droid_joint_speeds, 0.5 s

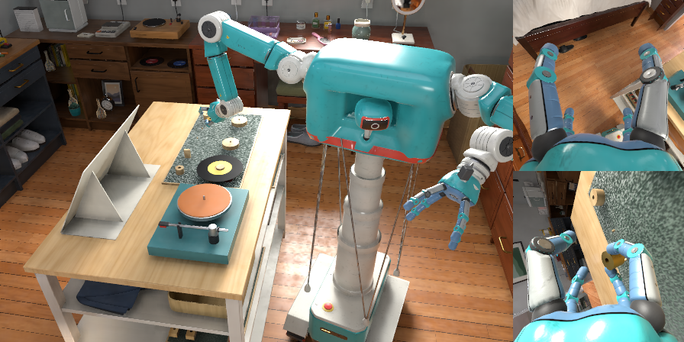R joints 13 114 -96 131 28 -75 46, -29 -680 110, -39 -74 -54, 79 4 -62, 57, tips 0 -48 123, 24 0 122, 0 23 122, -33 0 124. L joints 64 69 -42 106 -109 58 -4, 593 259 374, 71 -35 -60, 25 -68 69, 126, tips 0 73 123, 73 0 123, 0 -73 123, -73 0 123. Torso joints 473. Base. Camera 1377 268 1026, -72 -38 -58, -45 89 -3

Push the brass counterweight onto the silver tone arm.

[0.48, 0.25, 0.42, 0.26, 0.91, -0.01, -0.89, 0.67, 0.000, 0.000, 0.000, 0.000, 0.000, 0.000, 0.000, 0.000, 0.000, 0.000, 0.000, 0.000, 0.00, 0.00, 0.00, 0.00, 0.00, 0.00, 0.00, 0.00, 0.000, 0.000, 0.000, 0.000, 0.000, 0.000, 0.000, 0.000, 0.000, 0.000, 0.000, 0.000, 0.000, 0.000, 0.000, 0.000]
